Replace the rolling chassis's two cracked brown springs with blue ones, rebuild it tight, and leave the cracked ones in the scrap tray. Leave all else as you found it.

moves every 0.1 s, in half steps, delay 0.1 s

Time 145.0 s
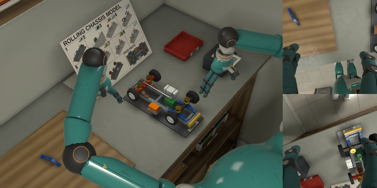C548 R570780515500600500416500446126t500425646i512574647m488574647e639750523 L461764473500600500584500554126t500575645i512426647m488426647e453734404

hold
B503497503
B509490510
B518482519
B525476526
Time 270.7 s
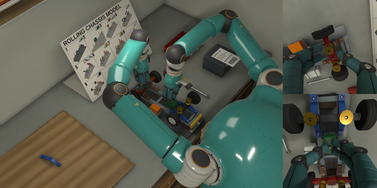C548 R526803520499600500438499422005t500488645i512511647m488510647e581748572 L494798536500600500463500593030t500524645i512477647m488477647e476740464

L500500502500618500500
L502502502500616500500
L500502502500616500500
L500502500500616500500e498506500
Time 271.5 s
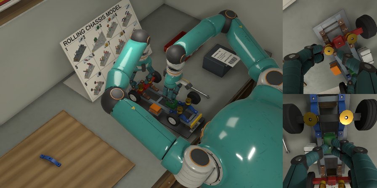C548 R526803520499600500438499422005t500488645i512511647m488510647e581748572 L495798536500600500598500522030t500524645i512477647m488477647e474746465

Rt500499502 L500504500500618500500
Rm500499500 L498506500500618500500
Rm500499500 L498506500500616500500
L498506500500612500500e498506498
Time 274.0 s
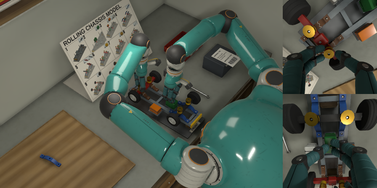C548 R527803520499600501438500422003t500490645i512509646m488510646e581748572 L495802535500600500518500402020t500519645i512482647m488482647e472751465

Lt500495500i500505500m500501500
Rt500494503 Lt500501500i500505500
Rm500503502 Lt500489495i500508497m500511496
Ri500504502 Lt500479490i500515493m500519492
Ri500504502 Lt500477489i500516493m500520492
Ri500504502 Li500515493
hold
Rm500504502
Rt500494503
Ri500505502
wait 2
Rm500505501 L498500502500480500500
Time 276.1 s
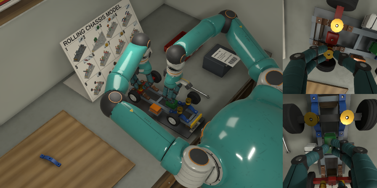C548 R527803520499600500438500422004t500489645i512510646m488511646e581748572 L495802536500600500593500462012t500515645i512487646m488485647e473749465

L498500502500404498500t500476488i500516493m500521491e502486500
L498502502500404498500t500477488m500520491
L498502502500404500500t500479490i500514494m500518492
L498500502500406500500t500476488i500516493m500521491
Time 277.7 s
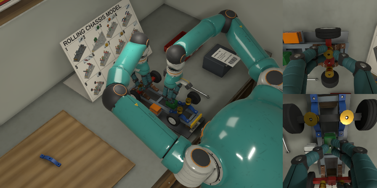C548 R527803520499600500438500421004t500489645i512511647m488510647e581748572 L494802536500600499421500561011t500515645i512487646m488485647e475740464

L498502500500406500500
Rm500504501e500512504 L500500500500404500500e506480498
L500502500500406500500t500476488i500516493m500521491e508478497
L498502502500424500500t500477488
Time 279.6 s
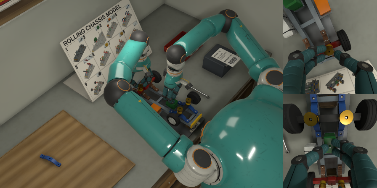C548 R526803520499600500438499421005t500488646i512511647m488511647e581747572 L494798536500600501407500463018t500518644i512484646m488482647e477734463

Rt500496502 L498502504500600500500i500495501
L498502504500610500500t500502501
Rm500500501 L498502504500610500500
Rm500500501 L500502504500612500500t500501500
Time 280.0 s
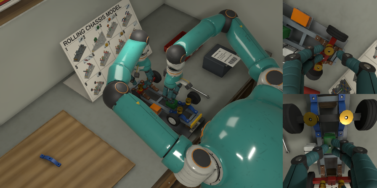C548 R526803520499600500438499421005t500488646i512511647m488511647e581748572 L494798536500600500405500530028t500523645i512478646m488478647e476737463

Rm500499500 L500502504500612500500
Rm500500499 L500502504500614500500
Rt500497502 L500502504498612500500
L500500504500610500500
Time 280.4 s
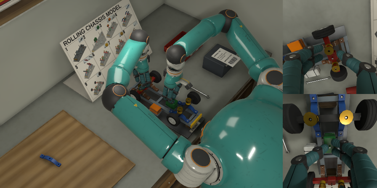C548 R526803520499600500438499421005t500488646i512511647m488511647e581748572 L494798536500600500459500591029t500524645i512477647m488478647e475741464

Ri500503501 L500502502500612500500
L502502500500612500500e498506502
L502502502500612500500e500504502
L500500500500612500500
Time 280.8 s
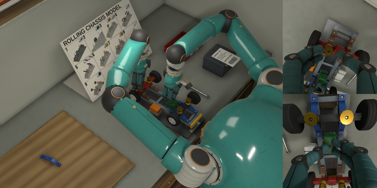C548 R527803520499600500438500422005t500489645i512511647m488511646e581748572 L495798536500600500540500592029t500524645i512477647m488478647e475744465

Rt500496502 L500498500500612500500
L500506498500612500500
Ri500501502 L500502500500612500500
L498502498500612500500
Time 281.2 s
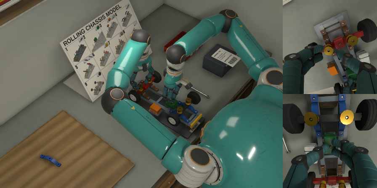C548 R527803520499600500438500422005t500489645i512512647m488511646e581747572 L495798536500600500595500532029t500524645i512477647m488478647e474746465

Rt500495502 L498500498500612500500
Ri500501501 L496502500500612500500
L498504500500612500500
L498506500498612500500
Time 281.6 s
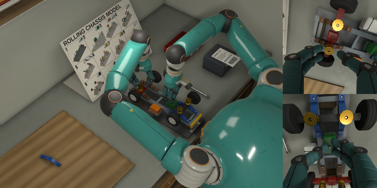C548 R526803520499600500438500422005t500488645i512511647m488511646e581747572 L495798536500600501587500451029t500524645i512477647m488478647e473748464

Rt500496502 L496506500500608500500
L498508500500588500500
L498508500500564500500
L498512502500534500500
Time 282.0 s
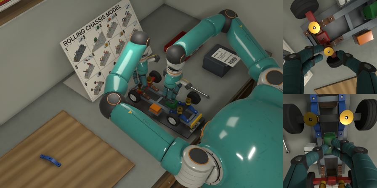C548 R526803520499600500438500422005t500488645i512511646m488511646e581747572 L495799535500600501528501404029t500524645i512477647m488478647e472751464

Rt500497502 L498518504
hold
Ri500501501 L500506502
hold
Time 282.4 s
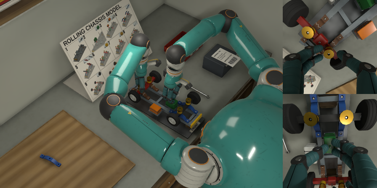C548 R526803520499600500438500422005t500489645i512511646m488511646e581747572 L495802535500600501513501401029t500524645i512477647m488478647e472752465

hold
Lt500496500i500504500m500505500
Ri500500501 Lt500495500i500505500m500506500
Ri500500502 Lt500495500i500505500
Lt500495500i500505500m500506500
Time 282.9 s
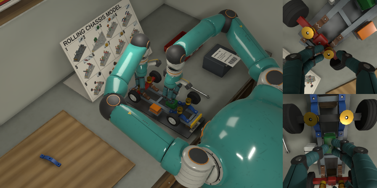C548 R526803520499600500438500422005t500489645i512511646m488511646e581747572 L495802535500600501514501401024t500521645i512480647m488481647e472753464

Lt500495500i500505500m500506500
Rt500497502 Lt500495500i500505500m500501499
Lt500499500i500501500m500503499
Lt500488495i500509496m500511495
Lt500478489i500517492m500520492
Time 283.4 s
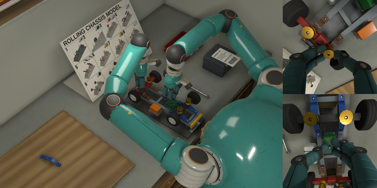C548 R526803520499600500438499422005t500488646i512510647m488511646e581747572 L495802535500600501514501401016t500516646i512484647m488483647e472752464

hold
Ri500501501 Lm500519492
Rt500498502 Li500515494
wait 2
L498498502500478500500
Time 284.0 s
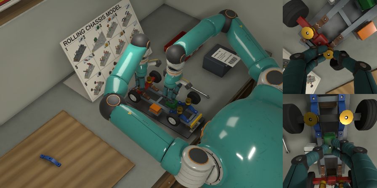C548 R526803520499600500438499422005t500489646i512511647m488511646e581747572 L495802535500600501513501401011t500515645i512487646m488485647e472753464

L498498502500452500500
L498500502500426500500e500488500
L500500502500406498500e502486502
Ri500499500 L500500502500396498500
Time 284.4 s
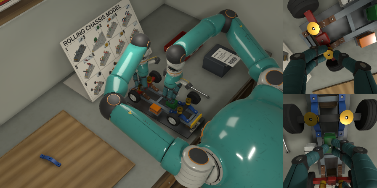C548 R526803520499600500438500422005t500489646i512511647m488511646e581748572 L495802535500600501544501410011t500515645i512487646m488485647e472751464

Ri500499500 L498500502500394500500t500477488i500516493m500522491
L498500502498394500500m500521491
L498498502498396500500t500478489i500515494m500520492
Rt500496501 L498498502500396500500t500475486i500517492m500523490
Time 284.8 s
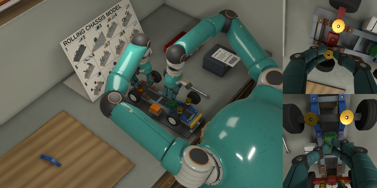C548 R527803520499600500438500422004t500489646i512511647m488511646e581748572 L495802536500600500595500468011t500514645i512487646m488485647e473750465

L498500502500394500500t500473485i500519491m500525489
Ri500498500 L496500502500392500500t500472483i500521490m500526488e504486502
L496500502500392500500e504484500
L496500502500394500500i500520491e502488498
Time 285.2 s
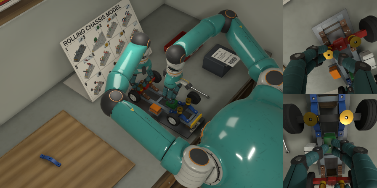C548 R526803520499600500438500422005t500488645i512511646m488511646e581748572 L495802536499600500589501545011t500514645i512488646m488485647e474748465

L496498502500396500500e502488498
Rt500497502 L496498502500394500500
L498500502500394500500
L498500500502392500500
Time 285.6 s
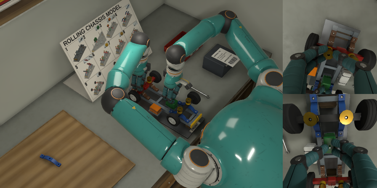C548 R526803520499600500438499422005t500488645i512510646m488511646e581749572 L494802537499600499532501595010t500514644i512488646m488485647e474745465

L498500500502392500500t500474486i500518492m500525489
L498500500500394500500t500479489i500514494m500521491
L498500500500394500500t500476487i500516493m500523490
Rt500498503 L498500500500396500500t500477488m500522490
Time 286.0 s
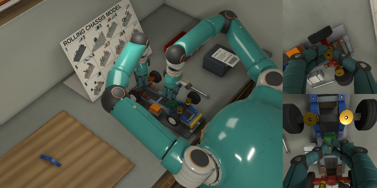C548 R526803520499600500438500422005t500488645i512510646m488511646e581749572 L494802536500600500454500589011t500514644i512488646m488485647e474743464

L500500500500394500500t500480491i500513495m500520492
L500500502500392500500e506480498
L500500502500394500500t500478489i500514494m500521491e506478498
L498500502500394500500t500475487i500517493m500523490e506480498
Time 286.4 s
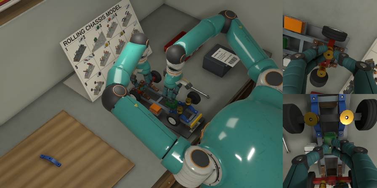C548 R527803520499600500438500422004t500489646i512511647m488511646e581748572 L494802536500600499405500530011t500515645i512488646m488485647e475740464

L498500502500398500500t500472484i500519491m500525488
L500500502500416500500t500471483i500520490m500526487
L498498502502440500500
Rt500496502i500497500 L498496502500468500500i500519491
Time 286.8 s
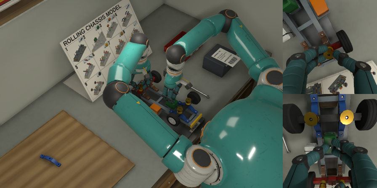C548 R527803520499600500438500422004t500490646i512511647m488511646e581747572 L494802535500600499409500459011t500514645i512488646m488485647e476737463

L498494504500488500500
Rt500496501 L498494504
hold
hold
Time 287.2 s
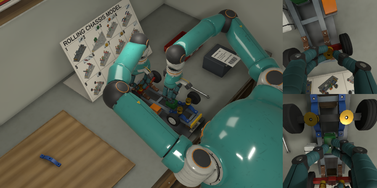C548 R526803520499600500438500422005t500489646i512510647m488511646e581747572 L494802535501600500416500446011t500514645i512488646m488485647e476736463

Ri500498500
Lt500478489i500515494m500520492
Lt500492497i500505498m500507498
L498492504t500501500i500499500m500499500
Ri500499500 L498488504500504500500t500502500i500498500m500498500
L498486504500512500500t500503499i500497499m500497499
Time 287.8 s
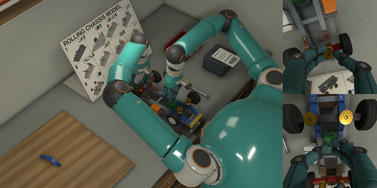C548 R526803520499600500438500422005t500488645i512510647m488511646e581748572 L494801535501600500416500446015t500516645i512486646m488483647e476736463

Rt500498502 L498488502500530500500t500503499i500497499m500496499
L498494500500550500500t500506500i500493500m500494500
L496498502500576500500t500505501
L498500504500596500500t500504501i500495501m500497500
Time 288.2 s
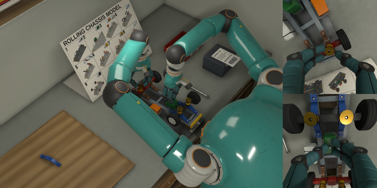C548 R526803520499600500438500422005t500489645i512510647m488511646e581748572 L494798535501600500404501472024t500521645i512481646m488479647e476736463

L498500504500604502500
L498502504500608502500
L498502504498608500500
L498502504498608500500
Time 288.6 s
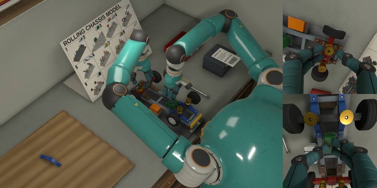C548 R526803520499600500438500422005t500489645i512511647m488511646e581748572 L494798536500600500412500548029t500523645i512478647m488477647e475739464

L500502504500610500500
L500500502500610500500
L500500502500610500500
L502502504500608500500
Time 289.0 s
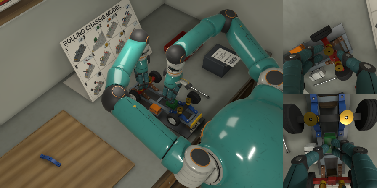C548 R526803520499600500438500422004t500489645i512511647m488511646e581748572 L494798536500600500474500597029t500523645i512478647m488477647e475742464

Rt500497502 L502504504500610500500
L502502502500608500500e498504500
Ri500498500 L500502500500610500500
L500500500500608500500
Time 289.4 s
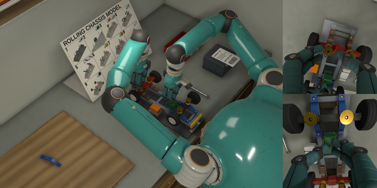C548 R526803520499600500438500422004t500489645i512511647m488511646e581748572 L495798537500600500553500585029t500523645i512478647m488477647e474745465

L500498500500608500500
L500502500500608500500
L500504498500608500500
L500502500500610500500
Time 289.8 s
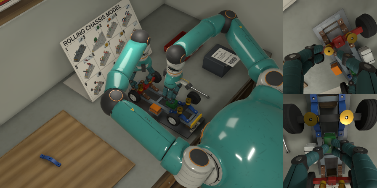C548 R526803520499600500438500422004t500489645i512511647m488511646e581748572 L495798536500600501598500520029t500523645i512478647m488477647e474747465

L498502500498610500500
L498502500498608500500
L498504498500608500500e498504498
Rt500496502 L496504498500608500500
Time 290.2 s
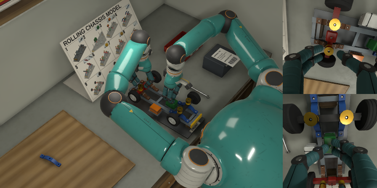C548 R526803520499600500438500422004t500489645i512511647m488511646e581748572 L495798536500600500582500442029t500523645i512478647m488477647e473749465

L496506500500610500500
L496510500500604500500
Ri500498500 L496506502500586500500
L496506502498562500500
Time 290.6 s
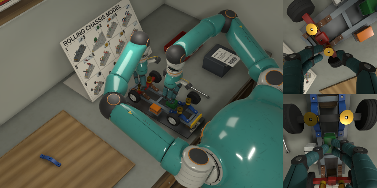C548 R526803520499600500438500422005t500489645i512510646m488511646e581748572 L494799535500600501517501402029t500523645i512478647m488477647e472751464

L498510502498534500500
L498514502
hold
L500504502
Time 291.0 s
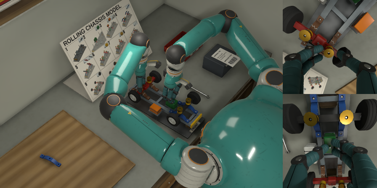C548 R526803520499600500438500422005t500489645i512510646m488511646e581748572 L494801535500600500496500400029t500523645i512478647m488477647e472753465

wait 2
Lt500496500i500504500m500504500
Lt500495500i500505500m500505500
Lt500495500i500505500m500505500
Rt500497503 Lt500495500i500505500m500505500
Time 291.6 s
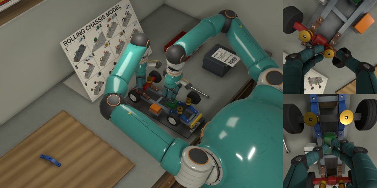C548 R526803520499600500438500422005t500489645i512510646m488511646e581748572 L494801535500600500496500400024t500521645i512480647m488480647e472753465

Lt500495500i500505500m500505500
Lt500495500i500505500m500505500
Lt500499500i500501500m500501500
Rt500495502 Lt500488494i500509496m500509496
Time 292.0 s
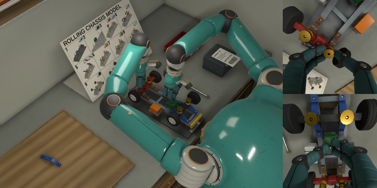C548 R527803520500600500438500422003t500490645i512510647m488511646e581748572 L494801535500600500496500400015t500517646i512484647m488484647e472753465

Lt500477488i500518492m500517492
Lt500470482i500524488m500524488
Rt500494503 Lm500523489
Li500522490
Ri500500501 Lt500472484i500521490
L496500502500496500500m500523489
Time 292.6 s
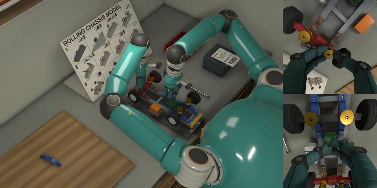C548 R527803520499600500438500422003t500489645i512509646m488511646e581748572 L495802535500600500496500400011t500514644i512487646m488485646e472753465

L496500502500478500500
Ri500501501 L498500502500452500500
L498500504500422500500
Ri500502501 L498500504500398500500
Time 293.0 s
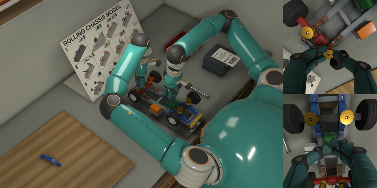C548 R527803520499600500438500422003t500489645i512509647m488511646e581748572 L495802535500600500521500402011t500514644i512487646m488485646e472753465

L498500504500390500500
L498500504500388500500e502486500
Rt500494503 L498500504500386500500
Ri500503501 L496498504500386500500
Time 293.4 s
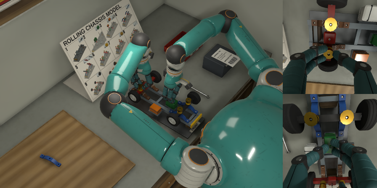C548 R527803520499600500438500422003t500489645i512509646m488511646e581748572 L495802536500600500585500448011t500514644i512487646m488485646e473751465

L496500504500388500500
L496500504502388500500
Rt500493503i500503501 L496500504502388500500
L496500502500388500500
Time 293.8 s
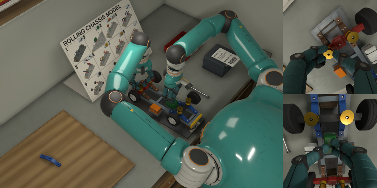C548 R527803520499600500438500422003t500490645i512509646m488511646e581748572 L495802536499600500596500529011t500514644i512488646m488485646e473749465

L496500502500388498500
Ri500503501 L498500502500388498500e504484498
L498500502500390500500
Ri500504501 L498502502500390500500
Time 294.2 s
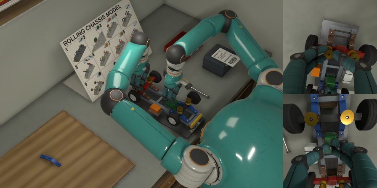C548 R527803520500600500438500422003t500490645i512510646m488511646e581748572 L494801537500600500542500591011t500514644i512487646m488485646e474747465

L496500500500388500500
Rt500492503i500504502 L496500500500388500500
Rm500500501 L498500500500388500500
L498500500500386500500
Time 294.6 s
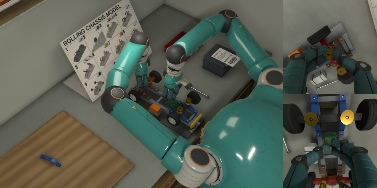C548 R527804520500600500438500422004t500489645i512510646m488511646e581748572 L494801536500600500462500592011t500514644i512487646m488485646e474745465

Rm500500501 L498500500500386500500
L498500500500388500500e504480496
Ri500505502 L500500500500388500500
L500500500500390500500
